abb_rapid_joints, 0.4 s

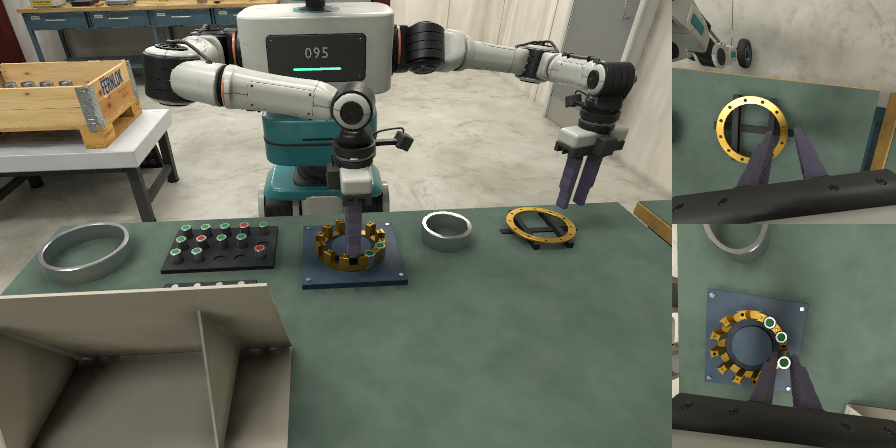R joints 96 1 -98 82 -83 83 -12, 430 61 939, 0 0 -100, 100 3 0, 21. L joints 122 110 -116 110 82 -98 19, 277 546 928, 0 0 -100, -28 96 0, 34. Torso joints 379. Base. Camera 1078 24 1405, -84 1 -55, 2 100 -2
T_ROB_R: MoveAbsJ [95.8,1.3,-98.1,82.2,-83.1,83.1,-11.8], vmax, fine, tool0;
T_ROB_R: g_MoveTo 20.7;
T_ROB_L: MoveAbsJ [122.3,110.2,-116.2,110.5,81.7,-97.8,18.6], vmax, fine, tool0;
T_ROB_L: g_MoveTo 34.0;
Set_torso [379.5];
Set_base [0.0,0.0,0.0];

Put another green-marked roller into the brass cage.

T_ROB_R: MoveAbsJ [95.4,1.4,-98.4,82.4,-83.5,82.6,-11.6], vmax, fine, tool0;
T_ROB_R: g_MoveTo 0.0;
